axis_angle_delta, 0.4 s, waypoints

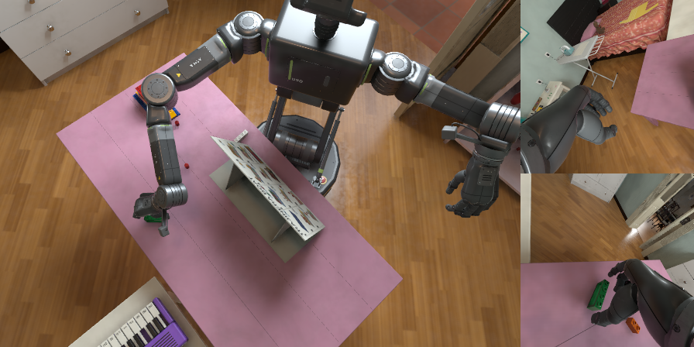R 619 -367 49, 0 0 -100, 31 -95 0, 57, tips 15 -2 124, 15 96 125, 6 43 74, -10 40 66, -22 39 59. L 391 429 408, 0 -1 -100, -97 -25 0, 26, tips 15 -26 124, 21 -67 126, 4 -67 125, -12 -68 122, -28 -70 109. Base. Camera 795 47 1223, -35 -9 -93, -32 95 3

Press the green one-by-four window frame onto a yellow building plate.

right position: 0.0 0.1 -0.9; rotation: -0.13 0.52 0.84 0.6; gripper: 5.7; thumb: 0.0 0.0 0.0; index: 0.0 0.0 0.0; middle: 0.0 0.0 -0.1; ring: 0.0 0.0 0.0; little: 0.1 0.0 0.0
left position: 0.0 0.0 0.0; rotation: 0.44 -0.90 -0.05 0.1; thumb: 0.0 0.0 0.0; index: 0.0 -0.1 0.0; middle: 0.0 0.0 0.0; ring: 0.0 -0.1 0.0; little: 0.0 0.0 0.0
base: -0.1 0.0 0.0
